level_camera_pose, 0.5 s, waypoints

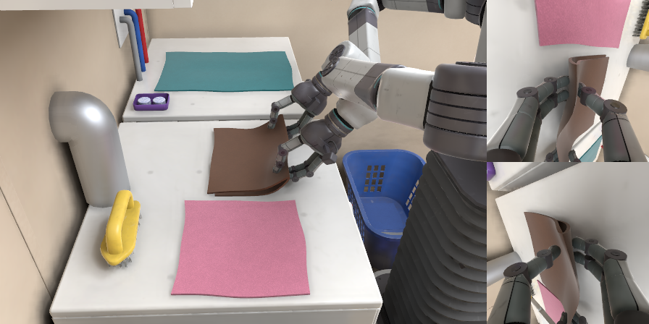R 90 590 913, -64 77 -1, 77 64 1, 15, tips 0 -19 146, 12 14 147, -12 14 147. L 93 589 736, -63 77 0, -77 -63 -1, 5, tips 0 17 148, 12 -6 147, -12 -5 147. Camera 631, 0 61 79, 100 0 0
R522647478436577499577564501015t500500500i500500500m500500500 L523647434437577500423437499005t500500500i500500500m500500500

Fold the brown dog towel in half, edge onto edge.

R523647468436576490576564493035t500493500i500512500m500512500 L523647434436577500423436499000t500484494i500508497m500508497
